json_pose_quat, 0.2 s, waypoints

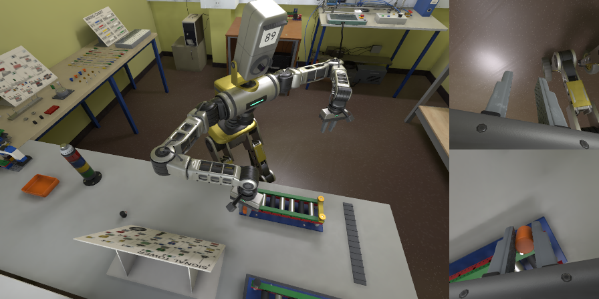R 421 -296 896, 3 -6 -100, -90 -44 0, 21. L 321 300 927, 0 0 -100, -41 -91 0, 30. Base. Camera 697 -543 1665, -57 35 -74, 56 83 -4
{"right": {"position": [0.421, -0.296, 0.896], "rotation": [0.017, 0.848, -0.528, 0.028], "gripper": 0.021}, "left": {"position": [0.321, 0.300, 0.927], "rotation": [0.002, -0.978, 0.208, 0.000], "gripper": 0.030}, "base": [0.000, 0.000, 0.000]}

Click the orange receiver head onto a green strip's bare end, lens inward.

{"right": {"position": [0.406, -0.279, 0.896], "rotation": [0.011, 0.923, -0.383, 0.031], "gripper": 0.000}, "left": {"position": [0.321, 0.300, 0.926]}}
